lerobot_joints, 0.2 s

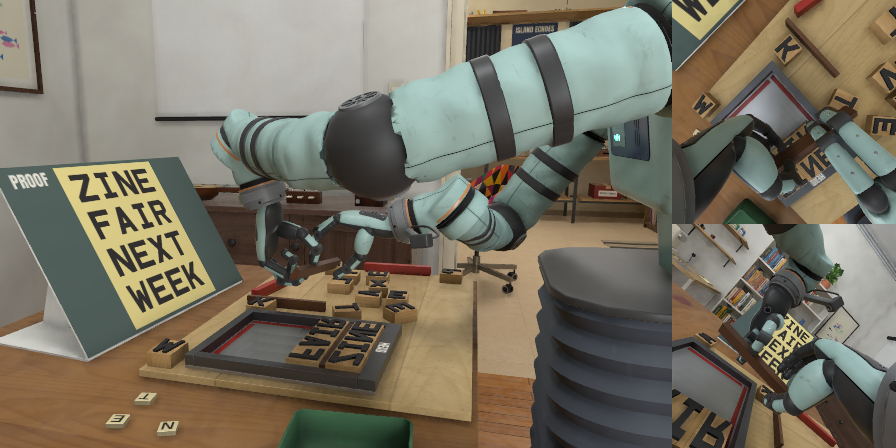R joints 39 15 -59 111 0 -105 108, 486 11 125, 57 6 -82, 82 -10 56, 32, tips 13 17 104, 17 62 105, 3 62 106. L joints 74 24 -54 61 126 -130 100, 491 63 122, -82 -8 -57, -57 -5 82, 7, tips 15 -25 90, 15 -51 92, 5 -38 53. Torso joints 236. Base. Camera 261 720 313, 28 -94 -17, -96 -29 0
{"right_j1.pos": 39.2, "right_j2.pos": 15.4, "right_j3.pos": -58.6, "right_j4.pos": 111.0, "right_j5.pos": 0.2, "right_j6.pos": -105.1, "right_j7.pos": 108.4, "right_grip.pos": 40, "right_thumb_x.pos": 12.7, "right_thumb_y.pos": 17.2, "right_thumb_z.pos": 104.5, "right_index_x.pos": 17.5, "right_index_y.pos": 62.0, "right_index_z.pos": 105.0, "right_middle_x.pos": 3.4, "right_middle_y.pos": 61.6, "right_middle_z.pos": 105.7, "left_j1.pos": 74.2, "left_j2.pos": 24.4, "left_j3.pos": -54.0, "left_j4.pos": 61.1, "left_j5.pos": 126.5, "left_j6.pos": -130.1, "left_j7.pos": 100.1, "left_grip.pos": 9, "left_thumb_x.pos": 14.8, "left_thumb_y.pos": -25.2, "left_thumb_z.pos": 90.3, "left_index_x.pos": 15.3, "left_index_y.pos": -51.4, "left_index_z.pos": 91.5, "left_middle_x.pos": 5.1, "left_middle_y.pos": -37.9, "left_middle_z.pos": 52.8, "t1.pos": 236.2, "forward.pos": 0.0, "left.pos": 0.0, "turn_left.pos": 0.0}

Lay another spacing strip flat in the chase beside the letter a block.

{"right_j1.pos": 39.2, "right_j2.pos": 15.4, "right_j3.pos": -58.6, "right_j4.pos": 111.0, "right_j5.pos": 0.2, "right_j6.pos": -105.1, "right_j7.pos": 108.4, "right_grip.pos": 28, "right_thumb_x.pos": 12.7, "right_thumb_y.pos": 22.2, "right_thumb_z.pos": 104.5, "right_index_x.pos": 17.5, "right_index_y.pos": 58.0, "right_index_z.pos": 105.0, "right_middle_x.pos": 3.4, "right_middle_y.pos": 55.6, "right_middle_z.pos": 104.7, "left_j1.pos": 74.2, "left_j2.pos": 24.5, "left_j3.pos": -54.0, "left_j4.pos": 61.1, "left_j5.pos": 126.5, "left_j6.pos": -130.1, "left_j7.pos": 100.1, "left_grip.pos": 0, "left_thumb_x.pos": 14.5, "left_thumb_y.pos": -28.7, "left_thumb_z.pos": 88.6, "left_index_x.pos": 15.4, "left_index_y.pos": -46.6, "left_index_z.pos": 90.3, "left_middle_x.pos": 5.1, "left_middle_y.pos": -37.9, "left_middle_z.pos": 52.7, "t1.pos": 236.2, "forward.pos": 0.1, "left.pos": 0.0, "turn_left.pos": 0.0}
